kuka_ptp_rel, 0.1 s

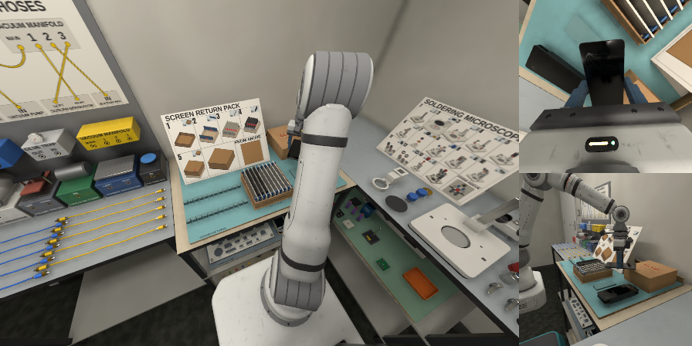R joints 33 23 98 0 59 10, 507 -286 121, 0 0 -100, 68 73 0, 67. Torso joints 380. Base. Head -23 46. Camera -3 119 612, 64 -27 -72, -39 -92 0

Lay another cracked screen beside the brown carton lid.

PTP_REL {A1 -0.04, A2 0.78, A3 -1.25, A4 0.02, A5 0.40, A6 4.06}
GRIP(61.5)
